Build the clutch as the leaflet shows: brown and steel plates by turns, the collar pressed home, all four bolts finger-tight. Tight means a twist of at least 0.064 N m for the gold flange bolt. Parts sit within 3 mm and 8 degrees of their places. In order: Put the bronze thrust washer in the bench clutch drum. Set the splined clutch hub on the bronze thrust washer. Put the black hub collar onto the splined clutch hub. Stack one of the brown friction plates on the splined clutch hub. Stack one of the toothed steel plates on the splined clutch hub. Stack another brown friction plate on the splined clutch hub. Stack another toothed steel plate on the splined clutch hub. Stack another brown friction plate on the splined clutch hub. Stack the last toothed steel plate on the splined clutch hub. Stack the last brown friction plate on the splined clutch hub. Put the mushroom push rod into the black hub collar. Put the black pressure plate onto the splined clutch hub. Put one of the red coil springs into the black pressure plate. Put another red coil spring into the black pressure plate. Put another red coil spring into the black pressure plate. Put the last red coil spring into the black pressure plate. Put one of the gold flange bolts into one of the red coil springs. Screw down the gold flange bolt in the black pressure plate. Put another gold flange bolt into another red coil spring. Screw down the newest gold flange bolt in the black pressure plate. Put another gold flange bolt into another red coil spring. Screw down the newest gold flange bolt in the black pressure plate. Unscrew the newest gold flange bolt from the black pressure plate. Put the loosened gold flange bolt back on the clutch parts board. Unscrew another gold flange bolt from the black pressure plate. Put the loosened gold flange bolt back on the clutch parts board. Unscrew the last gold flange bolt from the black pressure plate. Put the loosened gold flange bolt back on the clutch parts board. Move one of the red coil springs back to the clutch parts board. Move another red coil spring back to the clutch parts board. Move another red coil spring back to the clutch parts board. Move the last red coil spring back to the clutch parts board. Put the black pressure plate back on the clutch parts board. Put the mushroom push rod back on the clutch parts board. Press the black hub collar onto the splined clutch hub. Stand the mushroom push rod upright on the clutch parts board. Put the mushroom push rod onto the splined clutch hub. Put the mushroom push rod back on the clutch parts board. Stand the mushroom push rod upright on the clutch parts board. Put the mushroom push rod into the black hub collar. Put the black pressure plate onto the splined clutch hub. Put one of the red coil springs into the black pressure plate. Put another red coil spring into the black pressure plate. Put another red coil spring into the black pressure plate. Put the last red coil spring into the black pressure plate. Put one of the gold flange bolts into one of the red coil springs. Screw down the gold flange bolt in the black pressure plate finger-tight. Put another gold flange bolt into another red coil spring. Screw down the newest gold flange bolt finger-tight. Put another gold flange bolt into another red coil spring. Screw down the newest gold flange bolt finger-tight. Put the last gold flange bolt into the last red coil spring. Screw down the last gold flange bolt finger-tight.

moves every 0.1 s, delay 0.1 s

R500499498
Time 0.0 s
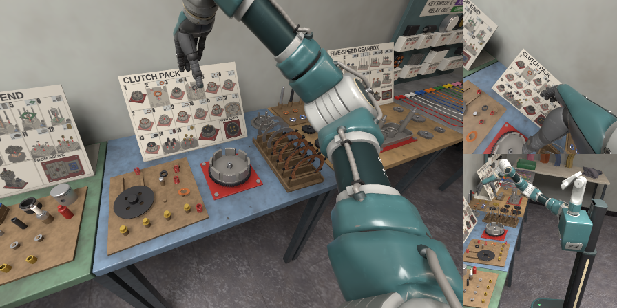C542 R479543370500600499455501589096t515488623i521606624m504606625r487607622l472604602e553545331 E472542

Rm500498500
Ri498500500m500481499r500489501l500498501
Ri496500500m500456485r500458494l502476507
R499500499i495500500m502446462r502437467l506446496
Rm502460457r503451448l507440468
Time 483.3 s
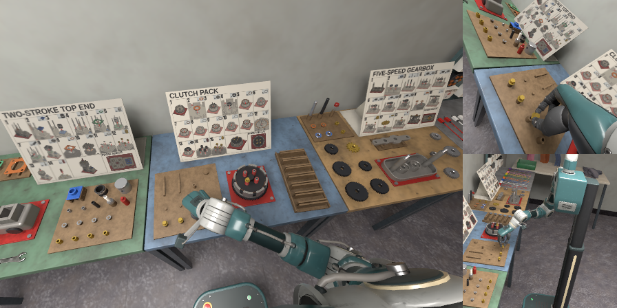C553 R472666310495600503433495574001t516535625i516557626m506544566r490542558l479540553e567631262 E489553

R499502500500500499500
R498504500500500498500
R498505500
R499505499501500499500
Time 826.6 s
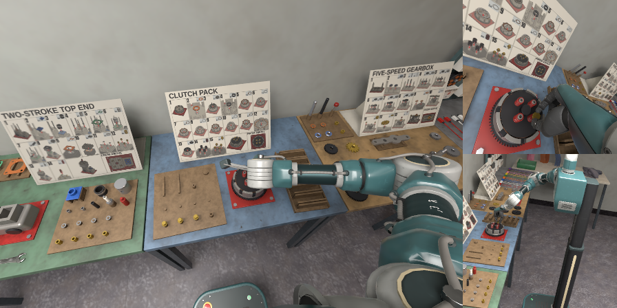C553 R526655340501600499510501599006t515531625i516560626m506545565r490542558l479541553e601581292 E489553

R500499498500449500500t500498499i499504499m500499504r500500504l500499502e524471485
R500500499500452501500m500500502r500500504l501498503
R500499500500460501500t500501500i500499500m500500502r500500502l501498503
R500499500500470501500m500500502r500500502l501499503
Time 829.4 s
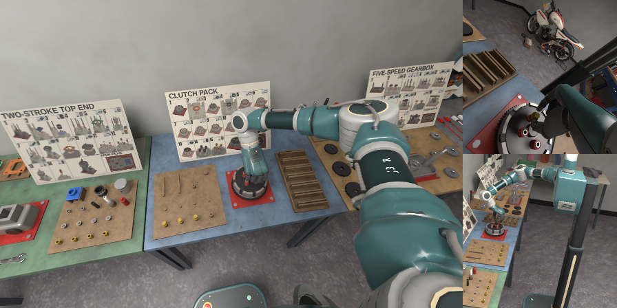C553 R526656339499600500533500406009t515529625i515564625m506543574r490541566l479539559e570571317 E489553

hold
Re502511497
Re505519493
R500500498e504522492
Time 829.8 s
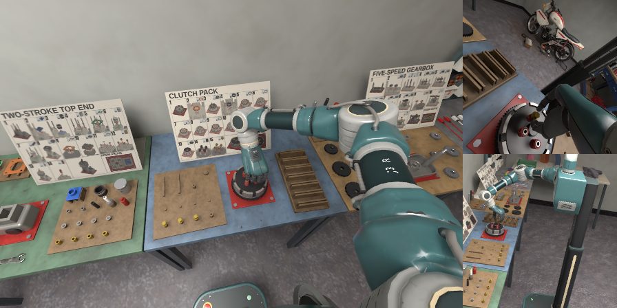C553 R526655340499600500533500406009t515529625i515564625m506543574r490541566l479539559e571574316 E489553

Re502520493
Re501520493
Re500519493
hold
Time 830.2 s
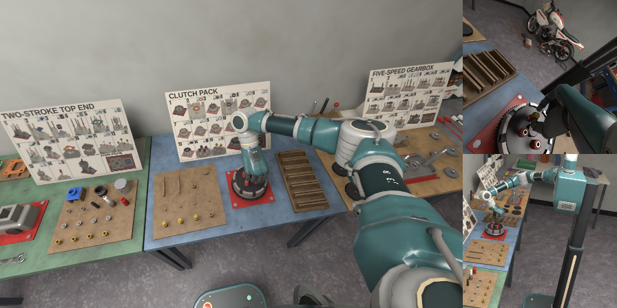C553 R526655340499600500533500406009t515529625i515564625m506543574r490541566l479539559e572581314 E489553

hold
hold
R499499499500501499500t500504500i500497500
R500499499500503499500t500506500i500495500
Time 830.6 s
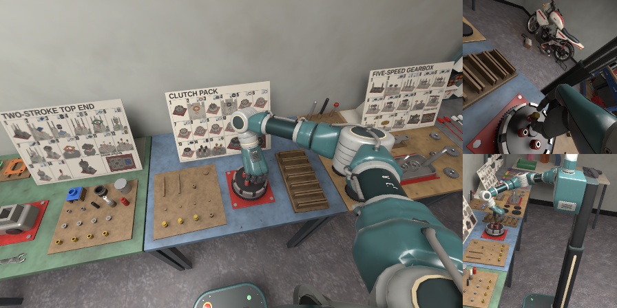C553 R526656340500600500533500406008t515530625i515564626m506543574r490541566l479539559e572584312 E489553

R500499499500504499500t500506500i500495500
R500500499501508500500t500506500i501495500
R499500498501518500500t500501499i501494500
R499500498500529500500t500504499i500496499
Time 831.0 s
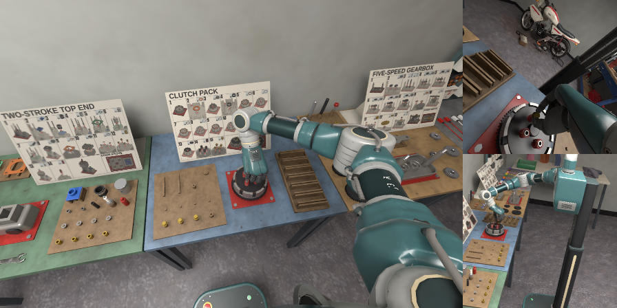C553 R527656340501600500518500402001t515535625i516559626m506543574r490541566l479539559e574584311 E489553

R499500499500543501500t501509497i501493497m500500499r500500499l500500499
R499500499501553501500t502514496i502490496m500500497r500500497l501500497
R499500499501558501500e538503476
R499500498501559501500i501489496m500500497r500500497l501501497
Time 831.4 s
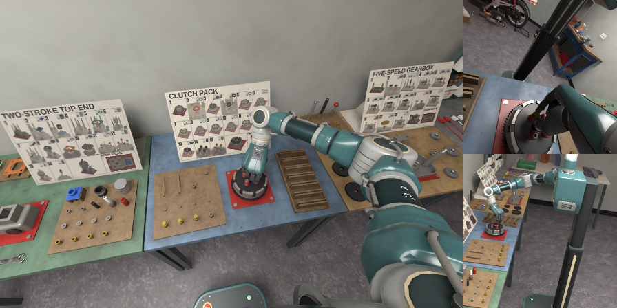C553 R526656340501600500447501415000t514536625i517558626m506543571r490541563l479539557e585586304 E489553

R499500498501559501500m500500497r500500497l501500497
R499500499501558501500m500500497l500500498
R499500499501554501500t503512496m500500497r500500497l500500498e534490470
R499500499501551501500
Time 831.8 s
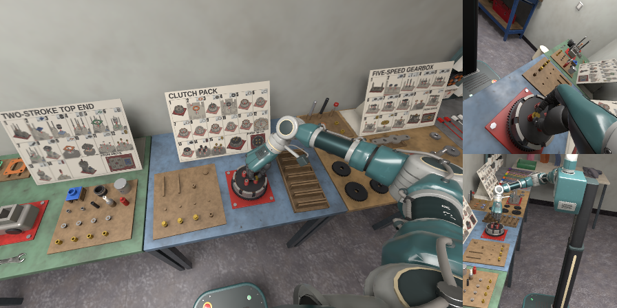C553 R526656340501600500401501483000t514536625i516558625m506543568r491540560l479539554e601584291 E489553

R499500499501546501500m500500497r499501497l500501498
R498500498501541501500
R498500498501538500500m500500497e511505481
R498500498501537500500m500501498r500501499l500501499e505520477
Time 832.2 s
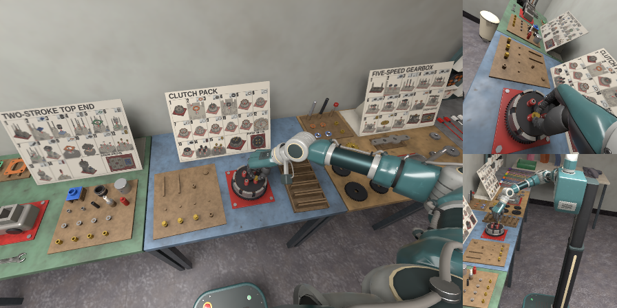C553 R526656340501600500411501545000t515536625i516558625m507544565r490541557l479540552e608583282 E489553

R497500498501539501500e499533474
R497499499501541501500e492542472
R499499499501545500500m500501499r500501499l500501499e483546476
R499500499500553500500
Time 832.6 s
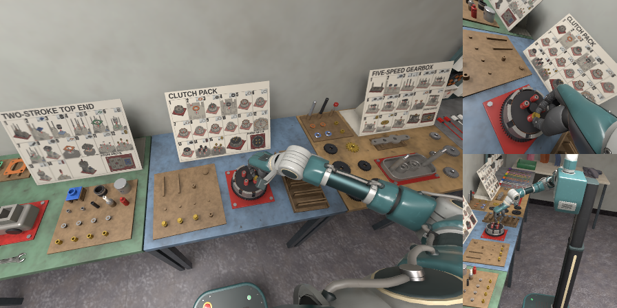C553 R526656340500600500452500588001t514536624i516558625m507545563r490542557l478541551e605599272 E489553

R499499500501558500500
R499499500501560500500
R499499499500560500500e441544504
R499500499500560499500
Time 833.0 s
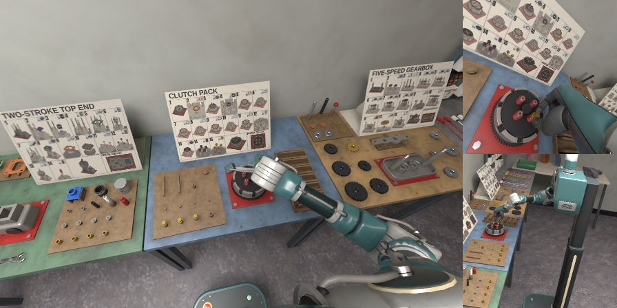C553 R526656341499600500536500593001t514536624i516558625m507545563r490543556l478542551e585619270 E489553

R498499499500546499500
R498499497499523499500
Rt504513496i501490497
hold
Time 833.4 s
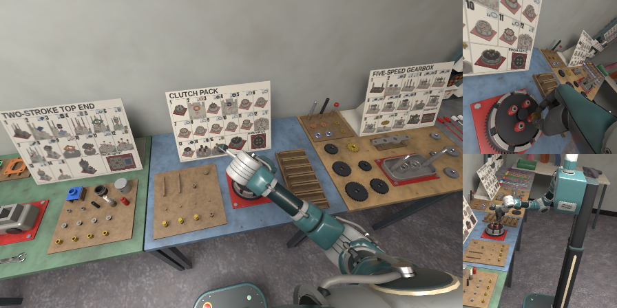C553 R527656340500600500571500570001t514536624i516558625m507545563r490543556l478542551e572626271 E489553

R498499499
R498499499500499499500t502506498i501495498
R499499499500496499500t499500500i500499500
R500499499500483500500t500499500i500501500
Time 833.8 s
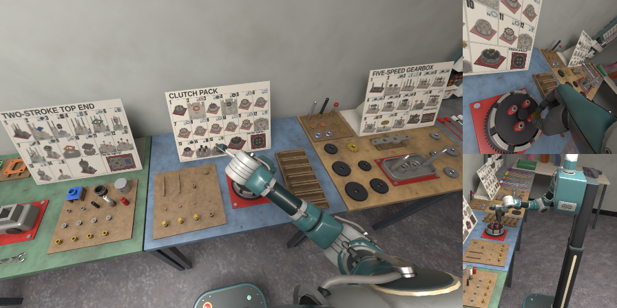C553 R527656340501600500569499572002t515535625i516559626m507545563r490543556l478542551e572625271 E489553

R500499499499464500500t500498500i500501500e542480496
R500499499499451500500t500498500i500502500
R499498499500447500500t500498500i500503500
R499498498500446500500t499496499i499504499m500498503r500500503l500499503e552456499
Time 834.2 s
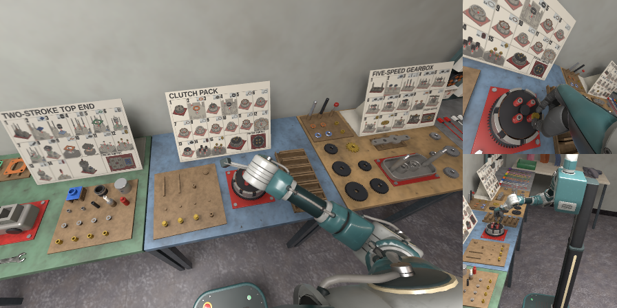C553 R526655341501600500513500599006t515532625i516561626m507545563r490543556l478542551e591614269 E489553

R498499498499445500500t500496499m500499504r500499504
R499500498499448500500t500498500m500499507r500498507l501498506
R499500499500454501500i500501500l500499503e525458512
R499499499500458501500m500500503r500501503l500500503
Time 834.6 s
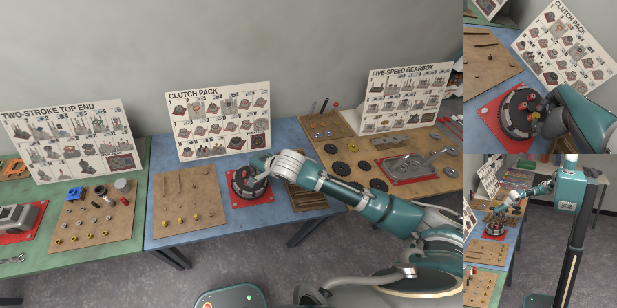C553 R526656340502600499448502585010t515529624i515564625m507544568r490541562l478540556e604600271 E489553

R500499499499460501500m500500502r500500502l500500502
R500499499499461501500m500500502r500500502
R500499500500461501500r500499502
R499499500500458500500m499500502l501500501
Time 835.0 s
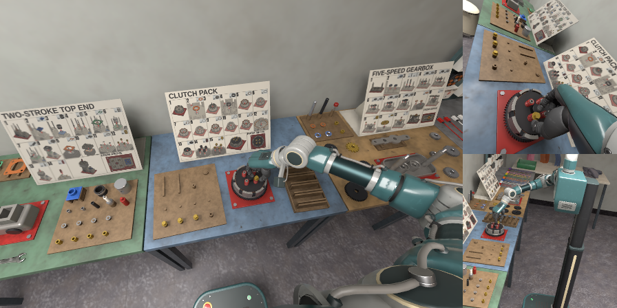C553 R526655340501600500406501535010t515529625i515564625m507544572r490541565l478540558e607589280 E489553

R499499499499456500500m499500502
R499499499499453500500m500500502
R499499499499449500500l500499501
R498499499499446500500
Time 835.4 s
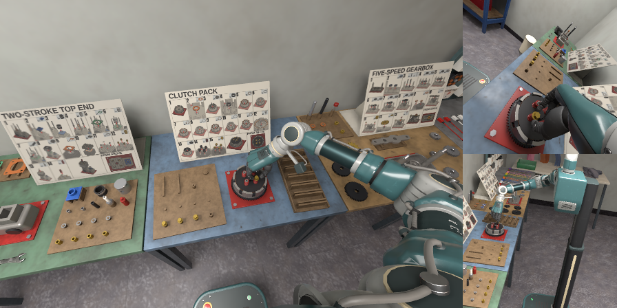C553 R526655340501600501403501476010t515529625i515564625m506543573r490540566l479540559e601591286 E489553

R498499499499445499500
R499499499499446499500e462496534
R500499498499446498500
R500499499500446498500
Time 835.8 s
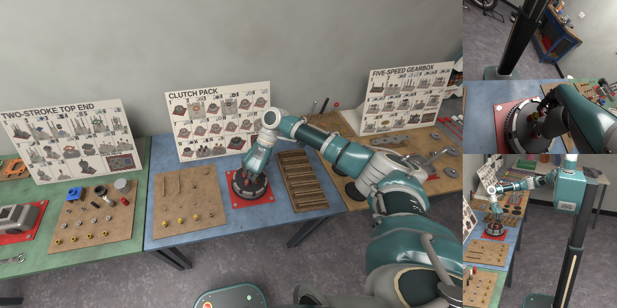C553 R526655340499600500459500409010t515529625i515564625m507543574r490540566l479539560e583591303 E489553

R499500499500446498500e468487524
R499500499500446498500e473475525
R500499500500447498500e477470524
R501499500499462499500
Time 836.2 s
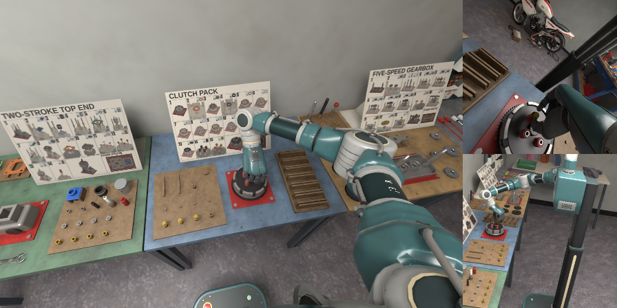C553 R526656340500600501536500407010t515529625i515564625m507543574r490540566l479539560e572583313 E489553

R501499499499483499500
hold
hold
R498500499501502500500t501502500i500501501
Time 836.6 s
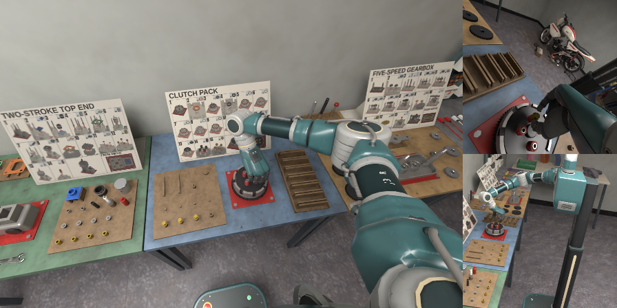C553 R527655340500600500550499413010t515529625i515564625m507543574r490540566l479539560e570581314 E489553

R498500498501503500500t500506500i500497501
R499500498500505500500i500496500
R500499499500508500500t500505500i501493500e501498500
R500500499500518500500t500505500i501493500
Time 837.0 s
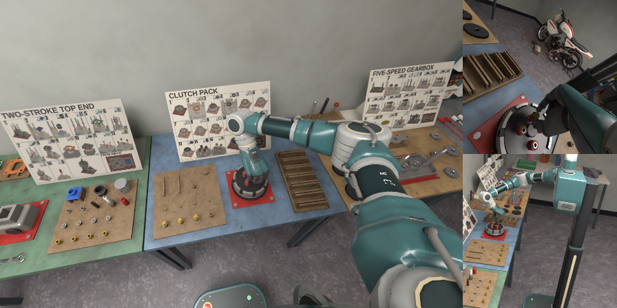C553 R526656340500600500543500410003t515534625i516561626m507543574r490540566l479539560e571581314 E489553

R499500499501529500500t500500499i500494500
R499500498501541500500t500503499i500496499
R499500499501550501500t501508497i501493497m500500499r500500499l500500499e525505487
R499500499500555501500t502513496i502489495m500500497r500500497l501500497
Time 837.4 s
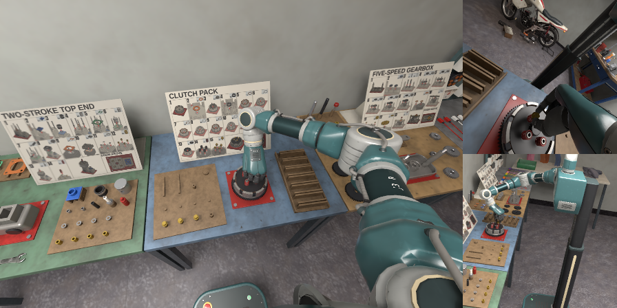C553 R526656340501600500497500400002t514534625i516558626m507543574r490540566l479539559e575583311 E489553

R499500499500556501500t503514496
R499500499501555501500t503513496i502489496m500500497r500500497l501501497e538500474
R499499499502555501500t503512496m500500497r500500497l501501497
R499499499501555501500m500500497
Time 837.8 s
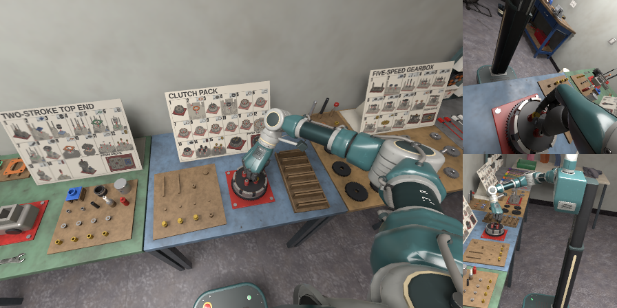C553 R526656340501600500418501442000t514536624i516558625m507544570r490540562l479540555e593583299 E489553

R499500498501554501500m500500497r500500497l500500498e535491470
R498500498501549501500
R498500498501543501500m500500497r500501497l500500498
R499500499501540500500
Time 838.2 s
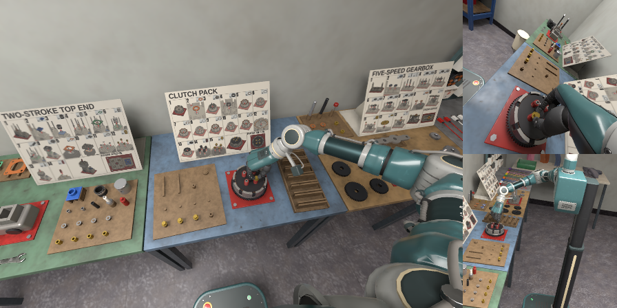C553 R526656340501600499401501512000t514536624i516558625m507544567r490540559l479540553e605580288 E489553

R498500498501537500500m500500497l500501498
R498500498501535501500r499501499e509509482
R497500498501535501500e505523478
R498500498501538500500m500501499r499501499l500501499e499533476
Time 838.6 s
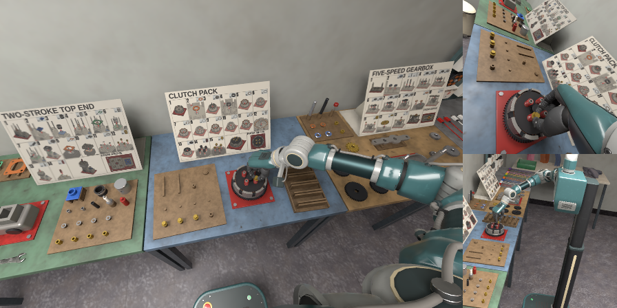C553 R526656340501600499421501561000t514535624i516557625m507544564r490542557l478541551e609583281 E489553

R497499499501541500500e492542475
R498499499501546500500
R498499499501551500500
R498499500501555500500
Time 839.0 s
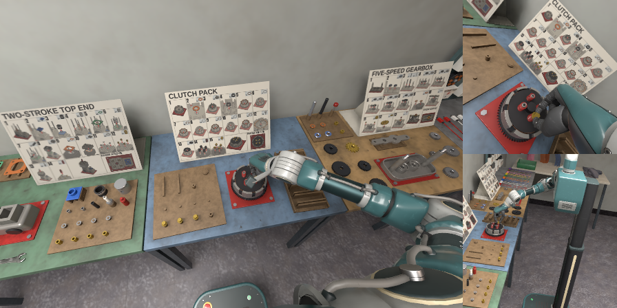C553 R526656340500600500476500597001t514535624i516557625m507545563r490542556l478542551e602600274 E489553

R499499500501556500500
R499499499501556500500
R498499499500556500500t504512497r500501499
R498499498500546499500
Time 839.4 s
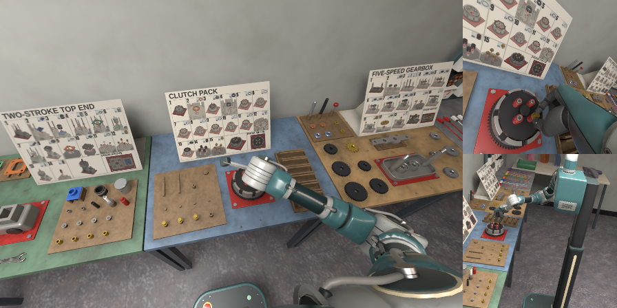C553 R526656341499600501555500584001t514535624i516557625m507545563r490542556l478542551e582619274 E489553

R498499498500524499500
R498499499499507499500
R499500499499501499500t505512496
hold
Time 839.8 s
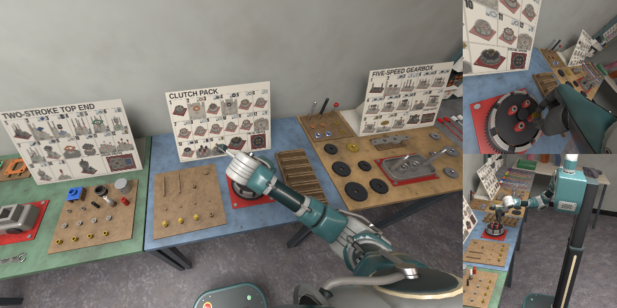C553 R526656340500600500571500570000t514536624i516558625m507545563r490543556l478542550e575622275 E489553

R498499499500499500500t503507498i501494498e503498503
R499499498500496500500t500501500i500499500
R500499499499485500500t499499500i500501500
R500499499499466499500t500498500i500501500
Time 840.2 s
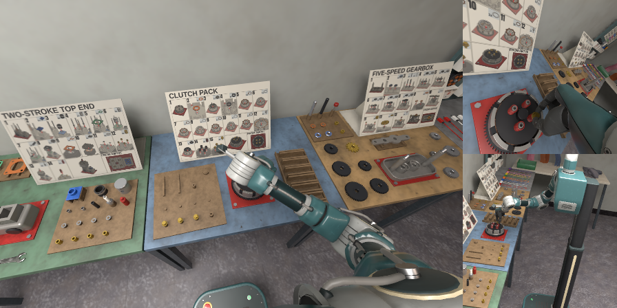C553 R526656340500600501568499573002t514535625i516559626m507545563r490543556l478542550e576621276 E489553

R500499498500452499500t500498500i500502500
R500499498500447500500t500498500i499503500e554460494
R499499498499446500500t500496500i499504500m500500502r500499502l500500502
R499499498499445500500m500500504r500498506l500499503
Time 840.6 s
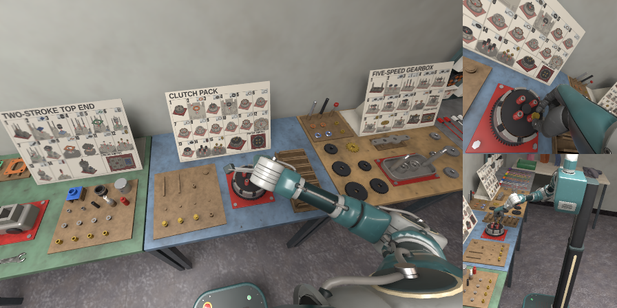C553 R526656340501600500495500600007t514531625i516562626m507545564r490543556l478542551e598606273 E489553

R498499498499447500500t501498500m500499504r500499504l501498506
R499499499500452501500m499499507r500497504l500499503e523457511
R499499499500456501500m499500504r500499505l501498503
R500499499499460501500m500501504l501499503e508464520
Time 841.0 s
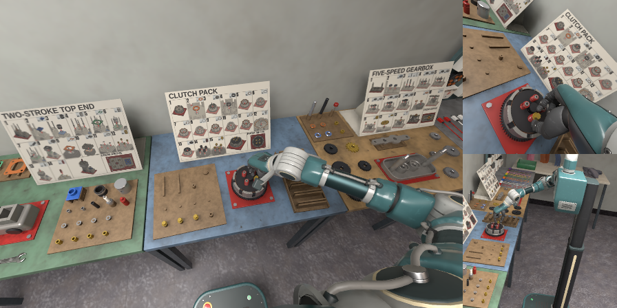C553 R526656340502600500430501571010t515529625i515564626m506544570r490539562l478540556e608589277 E489553

R500499499499463501500m500500502r500501504l501499503e502470521
R501499501500465500500m500500502
R500500499500464500500m500500502l500500501
R499499498499461500500m500500502
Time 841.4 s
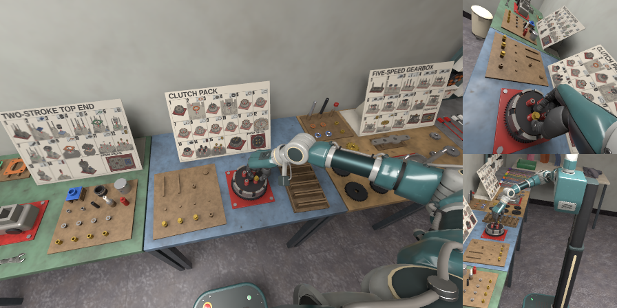C553 R526656340502600500403501525010t515529625i515564626m506544573r490540566l479539559e607582285 E489553

R499498499499457500500
R498499500499452500500
R498500499499448500500
R499499499499446500500
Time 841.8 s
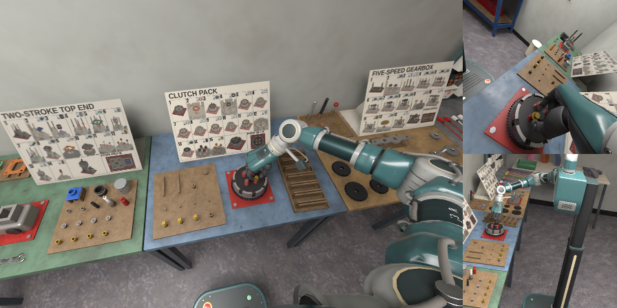C553 R526656340501600500406501467010t515529625i515564626m506544574r490540566l479539559e600585291 E489553

R500499498499445499500e462501531
R500499498500446498500e461495532
R500499499500446498500
R500500499500446498500e464494524
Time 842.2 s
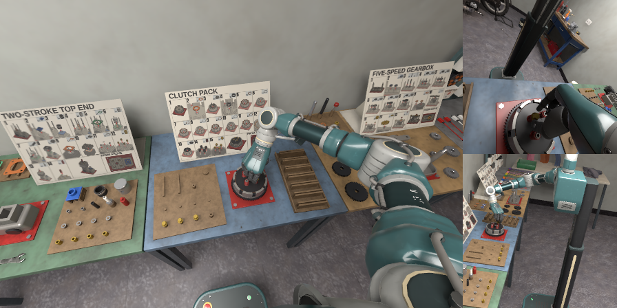C553 R526656340500600500468500405010t515529625i515564626m506544574r490540566l479539559e582586306 E489553

R500500499500446498500
R500500500500446498500
R500500500500452498500e478486515
R500500500500472498500
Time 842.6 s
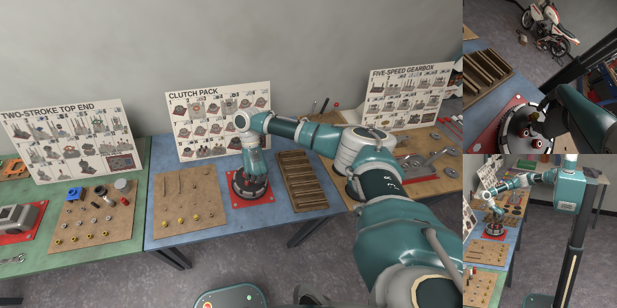C553 R526656339500600500542500409010t515529625i515564626m506544574r490540566l479539559e571582314 E489553

hold
hold
R500499499
hold
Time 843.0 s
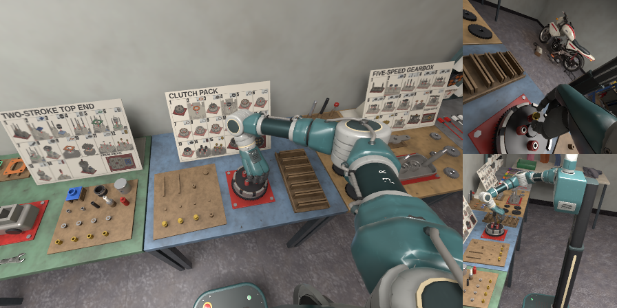C553 R527656340501600500549500413010t515529625i515564626m506544574r490540566l479539559e570580314 E489553

Rt500502500i500497500
Rt500506500i500494500
R499499499500502500500i500493500
R499499499500504500500t500506500i501493500
R500500498500506500500t500506500i500497500
